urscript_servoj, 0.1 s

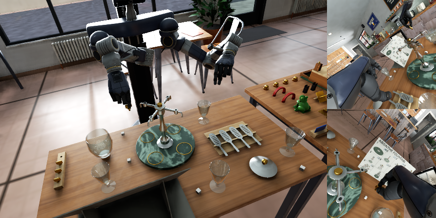R joints -40 93 59 76 -64 -89 -31, 613 -154 309, 0 0 -100, 100 2 0, 0, tips 16 41 124, 17 56 126, 7 45 63, -10 43 56, -22 42 51. L joints 56 63 -41 83 91 -74 -36, 578 272 281, 36 -36 -86, -61 61 -50, 48, tips 15 -4 124, 15 -89 125, 6 -43 74, -10 -40 66, -21 -39 59. Torso joints 458. Base. Camera 1288 -164 765, -78 18 -61, 30 95 -10
servoj([-0.6938, 1.6244, 1.0384, 1.3309, -1.1185, -1.5600, -0.5461]) # right
rq_move(255) # right
set_thumb([0.016, 0.041, 0.124]) # right
set_index([0.017, 0.056, 0.126]) # right
set_middle([0.007, 0.045, 0.063]) # right
set_ring([-0.010, 0.043, 0.056]) # right
set_little([-0.022, 0.042, 0.051]) # right
servoj([0.9861, 1.1041, -0.7171, 1.4499, 1.5909, -1.2931, -0.6265]) # left
rq_move(129) # left
set_thumb([0.015, -0.004, 0.124]) # left
set_index([0.015, -0.089, 0.125]) # left
set_middle([0.006, -0.043, 0.074]) # left
set_ring([-0.010, -0.040, 0.066]) # left
set_little([-0.021, -0.039, 0.059]) # left
set_torso([0.458])
set_base([0.000, 0.000, 0.0000])

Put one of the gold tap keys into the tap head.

servoj([-0.7353, 1.6574, 1.0265, 1.2158, -1.1633, -1.5245, -0.4141]) # right
set_thumb([0.020, 0.063, 0.115]) # right
set_index([0.020, 0.035, 0.116]) # right
set_middle([0.007, 0.044, 0.063]) # right
set_ring([-0.010, 0.044, 0.056]) # right
servoj([0.9821, 1.1231, -0.7105, 1.4463, 1.5967, -1.2989, -0.6127]) # left
set_little([-0.021, -0.039, 0.060]) # left
set_torso([0.451])
